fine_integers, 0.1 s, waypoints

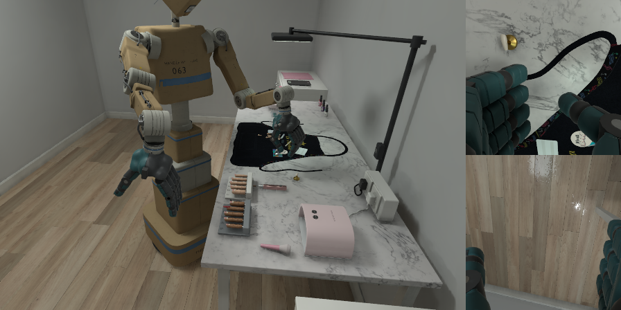R 643 -493 925, -16 -14 -98, 66 73 -21, 156, tips 0 -96 181, 43 93 184, 14 93 184, -14 93 184, -43 93 184. L 609 237 860, 17 6 -98, -93 -34 -18, 39, tips 0 34 180, 43 -31 183, 14 -31 183, -14 -31 183, -43 -31 183. Camera 1400 -773 1487, -68 57 -47, 64 77 2
64256,-49298,92456,-10932,-28258,2810,15640,0,-9588,18060,4273,9292,18365,1424,9292,18365,-1424,9292,18365,-4273,9292,18365,60930,23738,85999,-24500,17189,-1579,3895,0,3410,18006,4273,-3066,18325,1424,-3066,18325,-1425,-3066,18325,-4273,-3066,18325

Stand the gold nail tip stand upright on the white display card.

64299,-49278,92385,-10933,-28274,2741,15640,0,-9581,18064,4273,9284,18368,1424,9284,18368,-1425,9284,18368,-4273,9284,18368,68425,19724,84087,-24959,15398,-1875,3820,0,3426,17996,4273,-3077,18319,1424,-3077,18319,-1424,-3077,18319,-4273,-3077,18319
